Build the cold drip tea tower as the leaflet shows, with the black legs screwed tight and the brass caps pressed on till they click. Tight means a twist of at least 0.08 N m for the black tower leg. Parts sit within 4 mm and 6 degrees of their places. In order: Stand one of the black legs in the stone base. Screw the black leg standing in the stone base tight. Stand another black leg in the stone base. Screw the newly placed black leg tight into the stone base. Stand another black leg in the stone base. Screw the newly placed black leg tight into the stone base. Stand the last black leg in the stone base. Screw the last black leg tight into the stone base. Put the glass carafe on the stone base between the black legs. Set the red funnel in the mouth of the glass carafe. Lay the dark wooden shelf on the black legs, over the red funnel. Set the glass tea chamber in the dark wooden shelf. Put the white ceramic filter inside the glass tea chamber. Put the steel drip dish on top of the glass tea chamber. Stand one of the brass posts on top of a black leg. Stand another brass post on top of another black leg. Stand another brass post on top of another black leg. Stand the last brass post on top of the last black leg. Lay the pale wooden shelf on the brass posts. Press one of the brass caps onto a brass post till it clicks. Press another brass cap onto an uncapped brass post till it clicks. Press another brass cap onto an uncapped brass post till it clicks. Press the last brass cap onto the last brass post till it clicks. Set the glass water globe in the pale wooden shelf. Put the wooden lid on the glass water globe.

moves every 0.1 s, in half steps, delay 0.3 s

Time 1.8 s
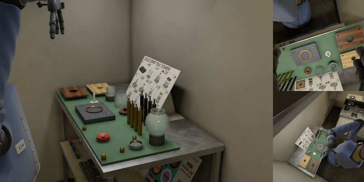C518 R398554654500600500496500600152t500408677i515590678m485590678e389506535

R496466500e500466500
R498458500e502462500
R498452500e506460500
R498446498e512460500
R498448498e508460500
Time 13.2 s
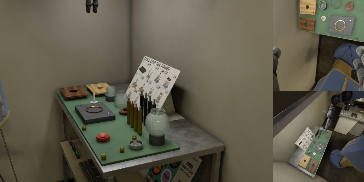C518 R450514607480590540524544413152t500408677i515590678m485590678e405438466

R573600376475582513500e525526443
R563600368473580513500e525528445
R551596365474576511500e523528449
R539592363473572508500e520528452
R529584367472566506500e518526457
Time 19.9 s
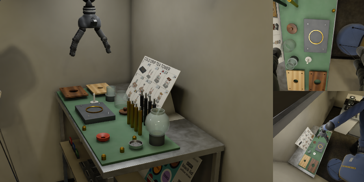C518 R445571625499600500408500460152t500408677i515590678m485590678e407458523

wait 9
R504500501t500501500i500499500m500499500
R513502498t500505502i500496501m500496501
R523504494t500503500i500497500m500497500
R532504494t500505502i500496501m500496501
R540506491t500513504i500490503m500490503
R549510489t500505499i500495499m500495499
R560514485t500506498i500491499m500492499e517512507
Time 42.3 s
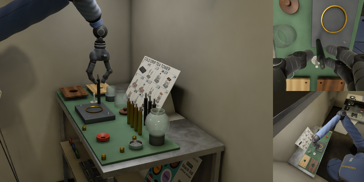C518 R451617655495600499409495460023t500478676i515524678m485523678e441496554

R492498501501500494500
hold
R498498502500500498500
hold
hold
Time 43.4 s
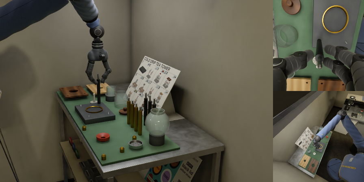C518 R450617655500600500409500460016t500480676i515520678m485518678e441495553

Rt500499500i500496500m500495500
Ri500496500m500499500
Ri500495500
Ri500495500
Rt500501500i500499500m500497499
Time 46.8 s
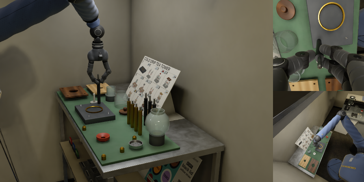C518 R450618655500600500402500482006t500483676i515511677m485511678e442497552

R496498501500530500500
R496496501500530498500
R497496504498530500500
R497498504498530500500
R498498502500532500500
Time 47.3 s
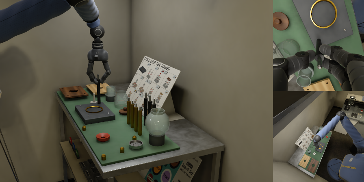C518 R450618655500600501401500511006t500483676i515511677m485511678e443500551

R498496502500532500500t500505498i500497499m500495498
R498498502500530500500t500505499m500496499
R498498502500530500500t500504499i500498500
R498496502500530500500t500505498i500498499
R498498502500530500500t500504498i500498499
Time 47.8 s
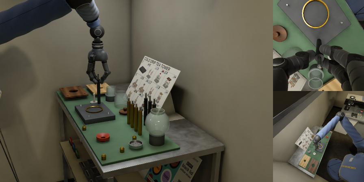C518 R450618655500600500408500539005t500483676i515511677m485511678e445503551

R495498503500526500500
hold
R498498502500504498500t500505498i500497499m500496498
Rt500506498m500495498
Rt500507498i500496499
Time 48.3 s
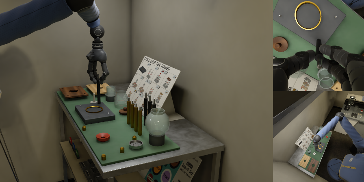C518 R450618655500600500419500559005t500483676i515511677m485510678e446505550

R498498502500512500500t500505498i500497499m500496498
R498498502500542500500t500504499i500498500m500497499
R496498501500566500500t500505498i500497499m500496498
R496498501500576500500t500506498
R498498502500576500500m500495498
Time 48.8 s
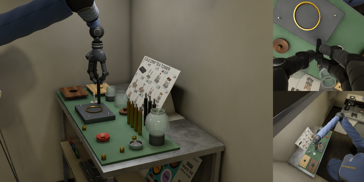C518 R450618655501600501429500570005t500483676i515511677m485510678e446506550

R498498502500576500500
R495498503500578500500t500507497i500496498
R496498501500578500500
R498498502500576500500
R498498502500576500500
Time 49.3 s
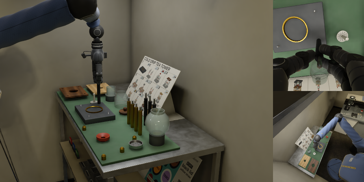C518 R450618655501600500493500600005t500483676i515510677m485510677e449513549

R496496501500578500500
R496498501500578500500
R497498504500564500500
R497496504500534500500
hold
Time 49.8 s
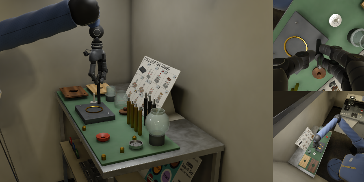C518 R450618655500600500561500579004t500483676i515510677m485510678e451518548

hold
R498498502500500500500t500507498
Rt500505499i500499500m500498499
Rt500501500i500504501m500503500
Rt500497500i500508501m500508500
Ri500508501m500509501
Rt500497500i500507500m500508500
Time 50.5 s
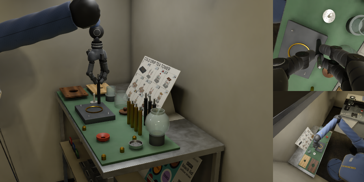C518 R450618655500600500573500569005t500483676i515511677m485510678e451520548

Ri500503500m500503500
Ri500501500
hold
hold
Rt500501500i500499500
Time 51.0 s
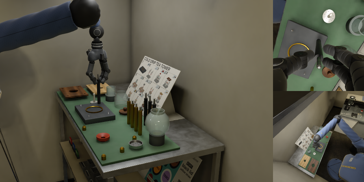C518 R450618655500600500573500569017t500480676i515519678m485519678e451520548

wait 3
R498498502500490500500
R498498502500466500500
R498496502500448500500
R498496502500440500500
R497498504500438500500
R497498504500438498500
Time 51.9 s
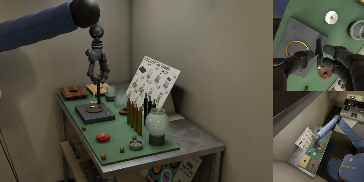C518 R450618655500600500556500583016t500480676i515519678m485519678e451519548

R499496504500440498500
R500496502500440500500
R498498502498438500500
R498498502498438500500
R498498502500438500500
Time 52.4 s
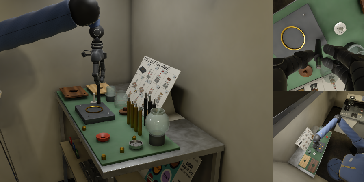C518 R450618656500600501501499600017t500480676i515519678m485519678e450517548

R498498502500440500500
R498498502500440500500
R498496502500438500500
R498496502500438500500
R498498502500440500500
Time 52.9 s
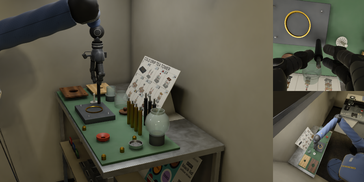C518 R450618656500600500446500584017t500480676i515519678m485519678e450515549

R498498502500440500500
R498498502500438498500
R498498502500438498500
R498498502500440500500
R498496502500440500500
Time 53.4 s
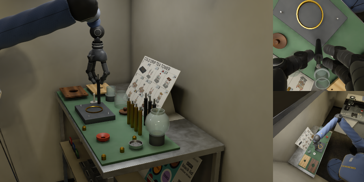C518 R450618656500600500408500540017t500480676i515519678m485519678e449513549

R498498500500438500500
R498498500500438500500
R498498500500440500500
R498496502500440500500
R495496503500438500500
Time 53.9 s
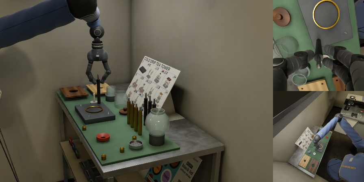C518 R450618655500600500402500483017t500480676i515519678m485519678e448511549

R495498503500438498500
R498498502500448498500
R498498500498472500500
hold
hold
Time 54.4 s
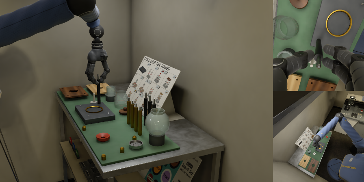C518 R450618655500600500425500433017t500480676i515519678m485519678e447508550

hold
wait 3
Rt500499500i500495500m500496500
hold
Ri500495500m500496500
Ri500495500m500496500
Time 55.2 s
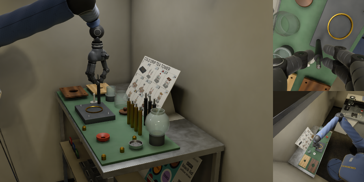C518 R450618655500600499427499431016t500480676i515518678m485519678e447508550

Ri500495500m500496500
Ri500495500m500496500
Ri500495500m500496500
Ri500499500m500496500
Rm500499500
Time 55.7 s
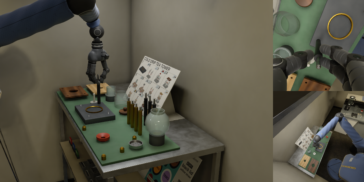C518 R450618655500600499427499431010t500479676i515510678m485512678e447508550

Rt500503499i500497498m500499499
Rt500506498i500495498m500497498
hold
hold
hold
Ri500496499m500496499
hold
Rt500505498i500495498
hold
hold
Ri500495498m500496498
Rt500506498
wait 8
R498496502500512500500
R498496502500542500500
R498498502500570500500m500495498
R498498502500578498500t500506498i500495498
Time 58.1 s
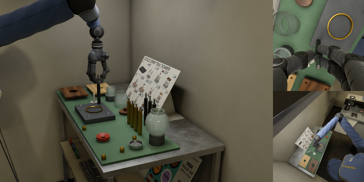C518 R450618655500600499425499434005t500481676i515507678m485510677e447508550

R498496502500578498500
R495498503500580500500
R495498503500580500500
R498496502500580500500
R498498502500578500500
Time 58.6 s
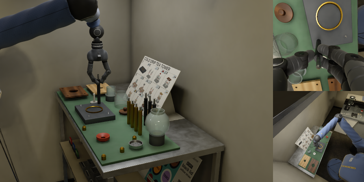C518 R450618655500600500400500498004t500481676i515507678m485510677e449514549

R498498502500578500500
R498496502500580500500
R497498504500580500500
R496498501500578500500
R496498501500578500500
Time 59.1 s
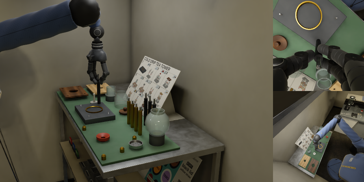C518 R450618655500600500425500567004t500481676i515507678m485510677e451519549

R498498502500578500500
R498498502500580500500
R498498502500580500500
R498498502500578500500
R497498504498578500500
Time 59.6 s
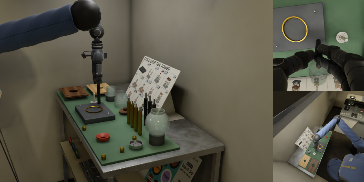C518 R450618656500600501490499600004t500481676i515507678m485510677e452522548

R497498504498580500500
R498498502500580500500
R498498502500566498500
R498498502500536498500
hold
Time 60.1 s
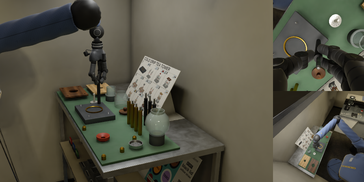C518 R450618656500600500561500579004t500481676i515507678m485510677e452522549

hold
R498498502500500500500m500496499
Rt500502499i500498499m500498499
Rt500499500i500501500m500501500
Rt500498500i500502500m500502500
Rt500497500i500504500m500503500
Rt500497500m500504500
Ri500503500
